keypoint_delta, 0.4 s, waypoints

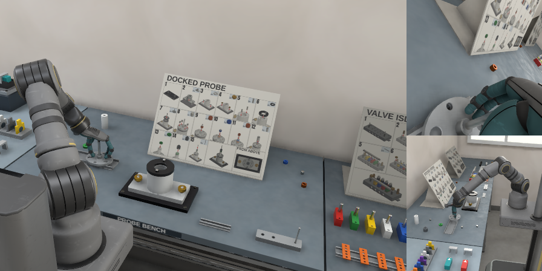R -287 709 1092, 0 100 0, 100 0 8, 30, tips 13 18 104, 20 60 105, 5 61 105. Base. Camera 1592, 5 48 87, 100 -9 0

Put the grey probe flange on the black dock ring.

R500500501511501501487501499t500507500i500494500m500494500 B500500500
